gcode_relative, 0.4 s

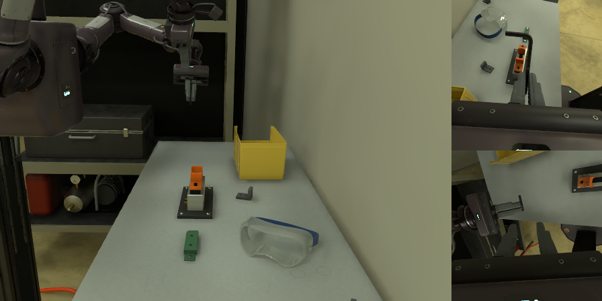R 433 65 381, 4 50 -87, -7 -86 -50, 30. L 440 156 268, 3 -81 -58, -100 -7 4, 4. Base. Camera 505 -1014 460, 4 95 -30, 100 -3 2

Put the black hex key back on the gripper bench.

T1 G91 G1 X-0.3 Y0.1 Z0.1
T2 G91 G1 X3.7 Y26.9 Z-7.8 A9.1 B1.6 C12.6 S0.4
